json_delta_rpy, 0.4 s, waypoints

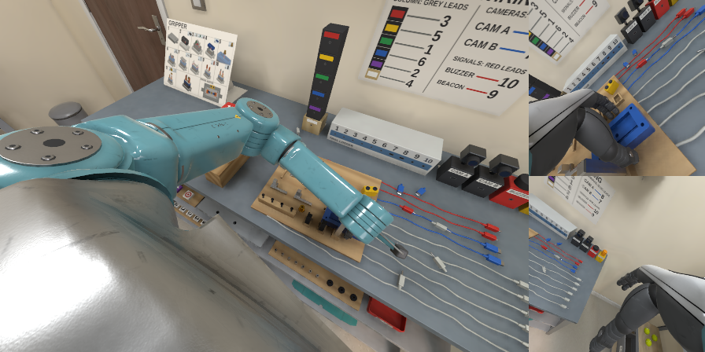R 369 -448 405, 0 0 -100, 100 0 0, 96, tips 15 -12 123, 21 106 124, 4 106 125. L 448 54 36, 0 0 -100, -96 -26 0, 73, tips 15 -3 125, 21 -91 125, 4 -91 126. Base. Head 45 52. Camera 98 53 570, 43 43 -79, 71 -71 0

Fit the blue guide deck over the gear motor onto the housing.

{"right": {"position": {"x": 0.0, "y": 0.0, "z": -0.3}, "thumb": {"thumb_x": 0.0, "thumb_y": 0.1, "thumb_z": 0.0}}, "left": {"position": {"x": 0.0, "y": 0.0, "z": -5.0}, "grip": 0.75, "thumb": {"thumb_x": 0.0, "thumb_y": -2.0, "thumb_z": 0.0}, "index": {"index_x": 0.0, "index_y": 3.1, "index_z": 0.0}, "middle": {"middle_x": 0.0, "middle_y": 2.4, "middle_z": 0.0}}}
